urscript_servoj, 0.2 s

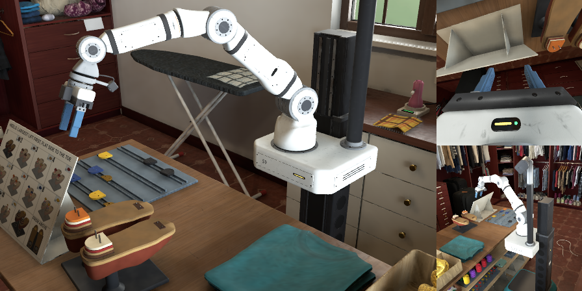R joints 18 41 60 8 56 -14, 782 -205 319, 42 -2 -91, 11 99 3, 63. Torso joints 505. Base. Camera 1305 980 806, -61 -68 -41, -74 68 -2
servoj([0.3105, 0.7114, 1.0462, 0.1386, 0.9695, -0.2503])
rq_move(108)
set_torso([0.505])
set_base([0.000, 0.000, 0.0000])

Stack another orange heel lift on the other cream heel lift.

servoj([0.4059, 0.7170, 1.0879, 0.1994, 0.9551, -0.3821])
set_base([0.000, 0.000, 0.0001])
